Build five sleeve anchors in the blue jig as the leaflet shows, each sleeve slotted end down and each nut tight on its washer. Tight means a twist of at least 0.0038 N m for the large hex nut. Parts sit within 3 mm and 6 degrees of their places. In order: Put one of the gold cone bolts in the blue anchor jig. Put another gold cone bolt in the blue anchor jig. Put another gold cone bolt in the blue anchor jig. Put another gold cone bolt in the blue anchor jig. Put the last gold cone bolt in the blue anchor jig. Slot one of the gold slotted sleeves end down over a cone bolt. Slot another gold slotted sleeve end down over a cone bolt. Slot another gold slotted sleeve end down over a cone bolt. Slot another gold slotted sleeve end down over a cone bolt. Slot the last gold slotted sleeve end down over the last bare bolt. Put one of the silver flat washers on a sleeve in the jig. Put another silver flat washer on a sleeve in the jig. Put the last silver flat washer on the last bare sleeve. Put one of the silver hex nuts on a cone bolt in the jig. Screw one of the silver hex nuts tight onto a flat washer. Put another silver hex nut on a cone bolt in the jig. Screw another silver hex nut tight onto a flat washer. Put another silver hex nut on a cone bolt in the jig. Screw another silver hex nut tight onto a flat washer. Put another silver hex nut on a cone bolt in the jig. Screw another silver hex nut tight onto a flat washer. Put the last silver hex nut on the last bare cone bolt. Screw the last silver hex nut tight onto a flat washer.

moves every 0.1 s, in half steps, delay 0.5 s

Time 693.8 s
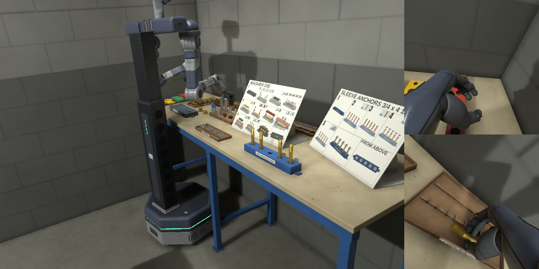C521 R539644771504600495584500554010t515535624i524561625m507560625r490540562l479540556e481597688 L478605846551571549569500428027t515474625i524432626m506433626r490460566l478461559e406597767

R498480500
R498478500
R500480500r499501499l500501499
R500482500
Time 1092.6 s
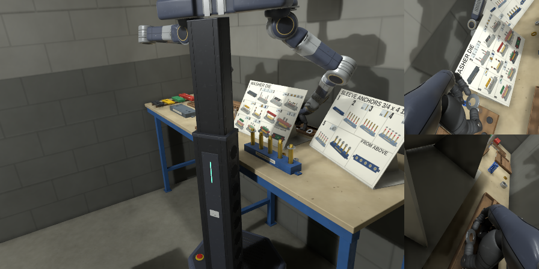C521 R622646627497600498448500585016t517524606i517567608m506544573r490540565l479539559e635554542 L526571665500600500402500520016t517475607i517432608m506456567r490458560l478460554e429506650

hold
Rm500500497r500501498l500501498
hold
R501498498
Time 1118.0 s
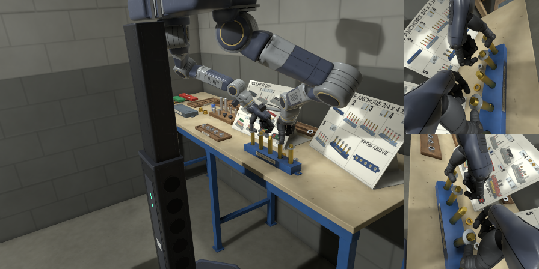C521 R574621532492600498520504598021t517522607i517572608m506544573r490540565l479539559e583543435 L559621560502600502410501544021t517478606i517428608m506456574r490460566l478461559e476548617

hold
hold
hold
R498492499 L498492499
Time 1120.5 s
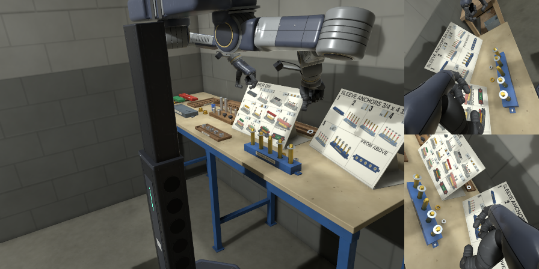C521 R589578502498600500545501590022t517521607i517573608m506544574r490540566l478540560e570510404 L547575591501600500422501563022t517479606i517427608m506456574r490460566l479461559e455510627

R502494491500502498500 L498500500
hold
R498498499500500500500
hold
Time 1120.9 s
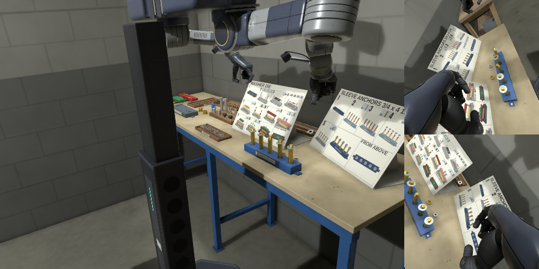C521 R594571492499600500551501586022t517521607i517573608m506544574r490540566l478540560e560500397 L544570596500600500425500566022t517479606i516427608m506456574r490460566l479461559e451508626

hold
hold
R498500500 B505502497
B513506492
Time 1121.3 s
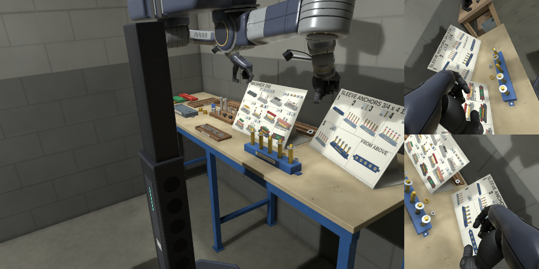C521 R595569490500600500552500585022t517521607i517573608m506544574r490540566l478540560e557499396 L544570596500600500425500566022t517479606i516427608m506456574r490460566l479461559e451508626

B523510487
B532513482
B540515477
B546518474
B550520471
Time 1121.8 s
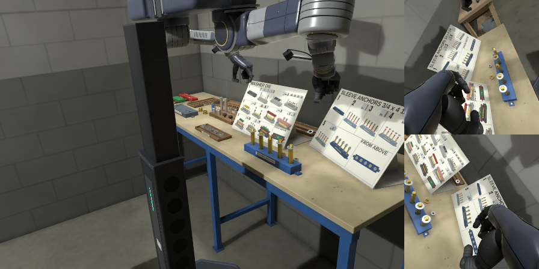C521 R595569490500600500552500585022t517521607i517573608m506544574r490540566l478540560e558499396 L545570596500600500425500566022t517479606i516427608m506456574r490460566l479461559e452508627

B553520469
B554520469
B553521470
B550520471
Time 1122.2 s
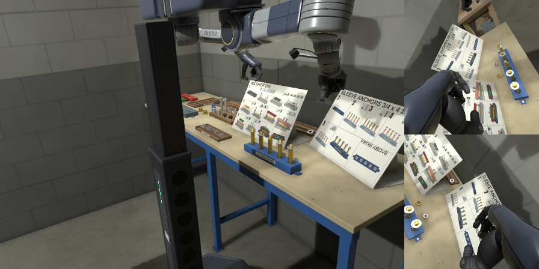C521 R603569495500600500557500582022t517521607i517573608m506544574r490540566l478540560e562499403 L559570604500600501429500570022t517479606i516427608m506456574r490460566l479461559e468508639

B547518473
B541516476
B533513480
B525510485
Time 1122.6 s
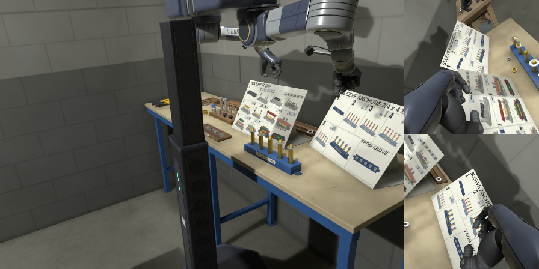C521 R620569503500600500564500577022t517521607i517573608m506544574r490540566l478540560e569499415 L585570615500600500435500576022t517479606i516427608m506456574r490460566l479461559e498508659

B516507491
B507503496
hold
hold
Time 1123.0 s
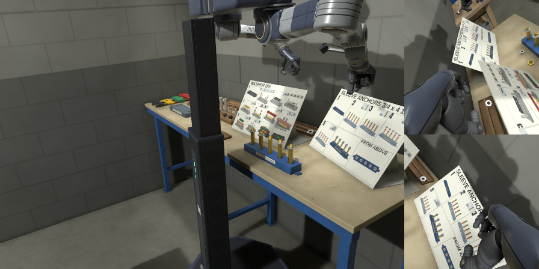C521 R636570509500600499571501571022t517521607i517573608m506544574r490540566l478540560e577499426 L612570624500600500443500582022t517479606i516427608m506456574r490460566l479461559e530508676

hold
hold
hold
hold
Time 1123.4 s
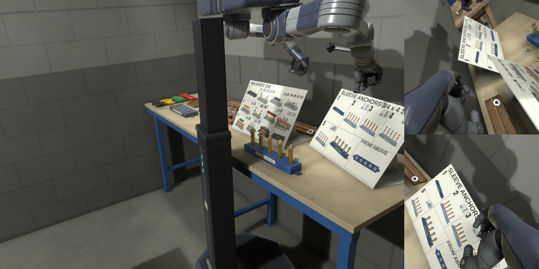C521 R640570510500600499573501569022t517521607i517573608m506544574r490540566l478540560e578499428 L619570626500600500445500583023t517479606i516427608m506456574r490460566l479461559e536508679

hold
hold
hold
hold
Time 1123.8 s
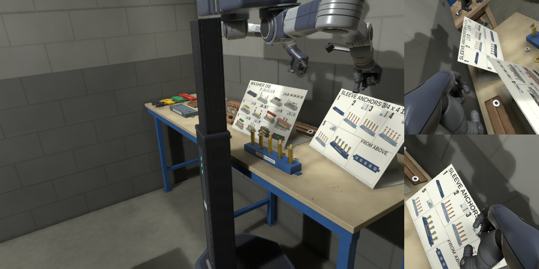C521 R639569509500600500573500569022t517521607i517573608m506544574r490540566l478540560e579499428 L618570625500600500445500583023t517479606i516427608m506456574r490460566l479461559e536508679

L503504497498500500500
L513516493494502499500e518510500
L525534486489504498500e533514501
L538552479485504499500e551524498
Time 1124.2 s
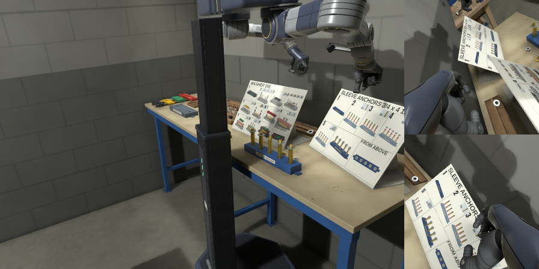C521 R640569510500600500573500569022t517521607i517573608m506544574r490540566l478540560e579499428 L619570625500600500445500583023t517479606i516427608m506456574r490460566l479461559e536508679

L547572473484502500500e564536493
L548596470485502499500e573542487
L545618471490502500500e579546479
L539634474e580548473
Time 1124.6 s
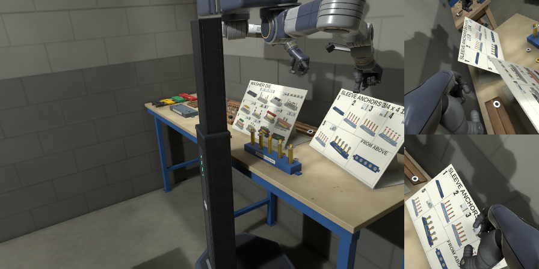C521 R640569510500600500573500569022t517521607i517573608m506544574r490540566l478540560e579499428 L620572624500600498445501584023t517479606i516427608m506456574r490460566l479461559e538509679

L528640481504500499500e577548468
L516638490512502497500e569544463
L503626497516502498500e561538461
L497606505518502498500e549532464
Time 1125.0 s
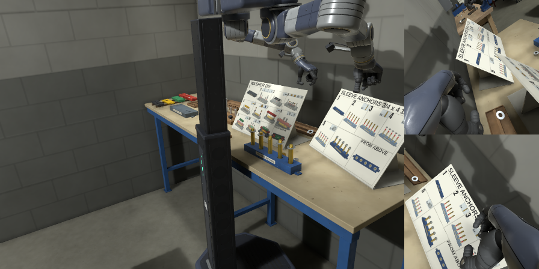C521 R640569510500600500573500569022t517521607i517573608m506544574r490540566l478540560e579499428 L630588618499599487447511584023t517479606i516427608m506456574r490460566l479461559e552516677

L496578507516504496500e536524471
L496548507512504497500
L497522503
hold
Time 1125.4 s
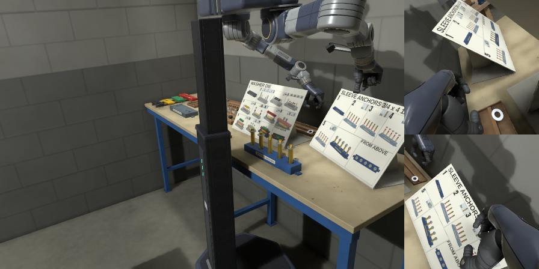C521 R640570510500600500573500569022t517521607i517573608m506544574r490540566l478540560e579499428 L637619614499599488448509585023t517479606i516427608m506456574r490460566l479461559e569527670

hold
hold
hold
L498502499
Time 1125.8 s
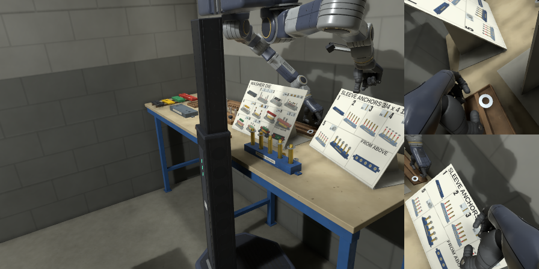C521 R640570509500600500573500569022t517521607i517573608m506544574r490540566l478540560e579499428 L637638616500600500451500587023t517479606i516427608m506456574r490460566l479461559e577533663

L497504497
L494508493500502500500
L492514492500504500500e494520493
L491516490
L491516490500502500500e492524494
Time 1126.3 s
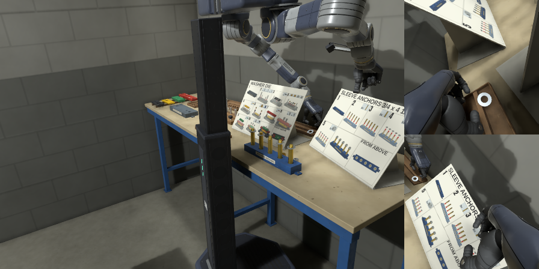C521 R640570510500600500573500569022t517521607i517573608m506544574r490540566l478540560e579499428 L637638616500600500451500587023t517479606i516427608m506456574r490460566l479461559e577533663

L494514491
L493514496500502500500
L495512497e492520492
L498510499
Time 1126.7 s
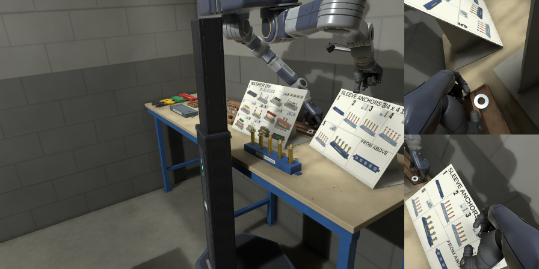C521 R640570509500600500573500569022t517521607i517573608m506544574r490540566l478540560e579499428 L636641614500600500452500588023t517479606i516427608m506456574r490460566l479461559e576536662

L498506500
L498504500e493512497
hold
hold
